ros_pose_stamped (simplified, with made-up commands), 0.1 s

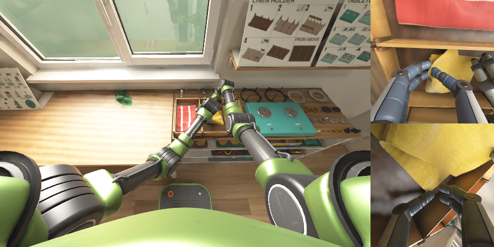R 706 -156 807, -32 58 -74, -76 31 57, 9, tips 0 -5 144, 12 21 147, -12 21 147. L 579 -161 847, 0 -11 -99, 100 -4 0, 0, tips 0 5 143, 12 -11 148, -12 -11 148. Base. Head 0 58. Camera 103 -1 1559, 53 0 -85, 0 -100 0
right_pose: {position: {x: 0.7058, y: -0.1557, z: 0.8067}, orientation: {x: -0.467, y: 0.809, z: 0.358, w: 0.006}}
right_gripper: {position: 0.0089}
right_thumb: {thumb_x: 0.0000, thumb_y: -0.0047, thumb_z: 0.1435}
right_index: {index_x: 0.0115, index_y: 0.0214, index_z: 0.1468}
right_middle: {middle_x: -0.0115, middle_y: 0.0211, middle_z: 0.1465}
left_pose: {position: {x: 0.5791, y: -0.1609, z: 0.8472}, orientation: {x: 0.721, y: 0.691, z: -0.039, w: 0.038}}
left_gripper: {position: 0.0000}
left_thumb: {thumb_x: 0.0000, thumb_y: 0.0049, thumb_z: 0.1433}
left_index: {index_x: 0.0115, index_y: -0.0108, index_z: 0.1477}
left_middle: {middle_x: -0.0115, middle_y: -0.0108, middle_z: 0.1478}
base: {forward: 0.0000, left: 0.0000, turn_left: 0.000}
head: {pan: -0.001, tilt: 1.013}

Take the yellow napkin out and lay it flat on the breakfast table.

right_pose: {position: {x: 0.7055, y: -0.1566, z: 0.8087}, orientation: {x: -0.466, y: 0.809, z: 0.358, w: 0.006}}
right_gripper: {position: 0.0135}
right_thumb: {thumb_x: 0.0000, thumb_y: -0.0093, thumb_z: 0.1455}
right_index: {index_x: 0.0115, index_y: 0.0213, index_z: 0.1468}
right_middle: {middle_x: -0.0115, middle_y: 0.0210, middle_z: 0.1466}
left_pose: {position: {x: 0.5791, y: -0.1608, z: 0.8483}, orientation: {x: 0.721, y: 0.691, z: -0.039, w: 0.038}}
left_thumb: {thumb_x: 0.0000, thumb_y: 0.0004, thumb_z: 0.1416}
left_index: {index_x: 0.0115, index_y: -0.0078, index_z: 0.1468}
left_middle: {middle_x: -0.0115, middle_y: -0.0078, middle_z: 0.1468}
base: {forward: 0.0000, left: 0.0001, turn_left: 0.000}
